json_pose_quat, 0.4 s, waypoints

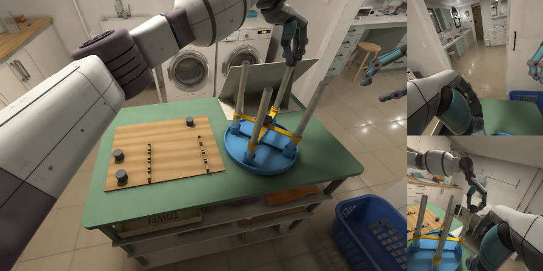R 701 -430 342, 10 38 -92, 75 57 32, 40, tips 22 28 153, 30 88 154, 6 88 154. L 865 -234 351, -23 -26 -94, -71 70 -2, 25, tips 23 -34 153, 31 -81 155, 5 -79 154. Base. Head 6 46. Camera 198 9 617, 69 7 -72, 10 -99 0
{"right": {"position": [0.701, -0.430, 0.342], "rotation": [0.035, -0.418, -0.886, -0.199], "gripper": 0.040, "thumb": [0.022, 0.028, 0.153], "index": [0.030, 0.088, 0.154], "middle": [0.006, 0.088, 0.154]}, "left": {"position": [0.865, -0.234, 0.351], "rotation": [0.158, 0.377, -0.909, 0.079], "gripper": 0.025, "thumb": [0.023, -0.034, 0.153], "index": [0.031, -0.081, 0.155], "middle": [0.005, -0.079, 0.154]}, "base": [0.000, 0.000, 0.000], "head": [0.101, 0.799]}

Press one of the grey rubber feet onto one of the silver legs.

{"right": {"position": [0.702, -0.431, 0.341], "gripper": 0.041, "thumb": [0.021, 0.027, 0.153]}, "left": {"position": [0.865, -0.234, 0.350], "rotation": [0.159, 0.378, -0.909, 0.075], "gripper": 0.029, "thumb": [0.023, -0.032, 0.153], "index": [0.031, -0.083, 0.155], "middle": [0.005, -0.080, 0.154]}}
